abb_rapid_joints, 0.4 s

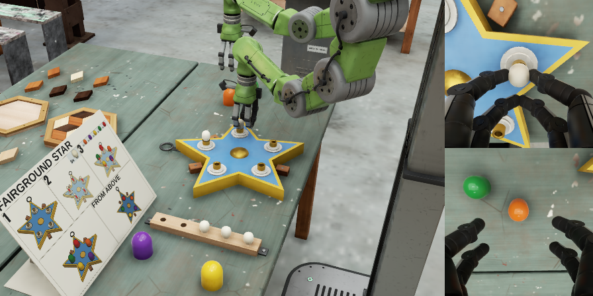R joints 22 16 41 47 132 131 21, 558 -388 175, 0 0 -100, 0 100 0, 82, tips 18 -49 147, 18 49 147, -18 49 147, -18 -49 147. L joints -44 14 23 60 139 120 -90, 424 -138 86, 0 0 -100, -6 -100 0, 19, tips 19 17 146, 18 -18 147, -18 -4 146, -18 6 146. Torso joints 826. Base. Camera 29 1187 941, 28 -77 -57, -94 -34 0
T_ROB_R: MoveAbsJ [21.7,16.4,40.6,47.0,132.3,131.1,20.6], vmax, fine, tool0;
T_ROB_R: g_MoveTo 81.6;
T_ROB_R: Set_thumb [18.4,-49.0,146.6];
T_ROB_R: Set_index [18.4,48.6,146.8];
T_ROB_R: Set_middle [-18.4,48.6,146.8];
T_ROB_R: Set_ring [-18.4,-48.7,146.8];
T_ROB_L: MoveAbsJ [-44.4,13.9,23.4,59.7,139.1,119.9,-89.8], vmax, fine, tool0;
T_ROB_L: g_MoveTo 18.8;
T_ROB_L: Set_thumb [19.4,17.0,145.9];
T_ROB_L: Set_index [18.4,-17.8,146.6];
T_ROB_L: Set_middle [-18.4,-3.8,146.3];
T_ROB_L: Set_ring [-18.4,6.0,145.9];
Set_torso [825.7];
Set_base [0.0,0.0,0.0];

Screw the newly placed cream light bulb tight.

T_ROB_R: MoveAbsJ [21.7,16.1,41.0,47.2,132.1,131.3,20.4], vmax, fine, tool0;
T_ROB_R: g_MoveTo 81.9;
T_ROB_R: Set_thumb [18.4,-49.2,146.6];
T_ROB_R: Set_index [18.4,49.0,146.8];
T_ROB_R: Set_middle [-18.4,49.0,146.8];
T_ROB_R: Set_ring [-18.4,-49.0,146.8];
T_ROB_L: MoveAbsJ [-43.6,11.8,26.5,58.5,139.0,119.8,-115.1], vmax, fine, tool0;
T_ROB_L: g_MoveTo 2.3;
T_ROB_L: Set_thumb [18.7,-2.2,137.3];
T_ROB_L: Set_index [19.4,11.2,132.6];
T_ROB_L: Set_middle [-18.4,23.8,128.6];
T_ROB_L: Set_ring [-18.4,-19.7,130.3];
Set_base [-0.2,0.0,0.0];
